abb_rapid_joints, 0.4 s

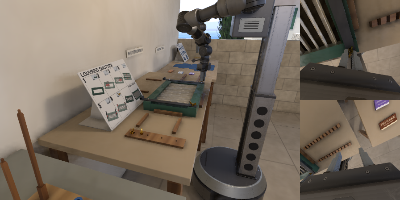R joints 96 75 -111 120 -76 -6 -29, 371 -472 240, 0 0 -100, -29 -96 0, 54. L joints 77 -17 -126 103 -62 -19 -1, 279 -39 85, 0 0 -100, -50 -86 0, 14. Torso joints 944. Base. Camera 189 1357 446, 32 -87 -37, -94 -34 0
T_ROB_R: MoveAbsJ [96.2,75.0,-110.5,120.3,-76.3,-5.9,-28.8], vmax, fine, tool0;
T_ROB_R: g_MoveTo 54.1;
T_ROB_L: MoveAbsJ [76.8,-17.4,-125.5,103.2,-61.7,-19.0,-0.6], vmax, fine, tool0;
T_ROB_L: g_MoveTo 13.6;
Set_torso [943.7];
Set_base [0.0,0.0,0.0];

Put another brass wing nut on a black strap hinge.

T_ROB_R: MoveAbsJ [96.3,75.0,-110.5,120.5,-76.4,-5.9,-28.6], vmax, fine, tool0;
T_ROB_L: MoveAbsJ [76.5,-17.1,-125.7,104.1,-61.7,-19.8,0.0], vmax, fine, tool0;
T_ROB_L: g_MoveTo 0.0;
Set_base [-0.1,0.0,0.0];
